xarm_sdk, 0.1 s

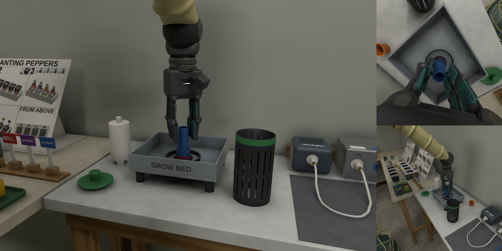R 836 75 907, 0 0 -100, -85 52 0, 35. Camera 353 -342 1099, 74 62 -27, 64 -77 0
arm.set_servo_cartesian([836.3, 74.9, 907.1, -180.0, 0.1, -121.5])
arm.set_gripper_position(263)

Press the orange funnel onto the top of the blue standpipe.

arm.set_servo_cartesian([839.3, 74.2, 937.8, -180.0, 0.1, -119.0])
arm.set_gripper_position(293)
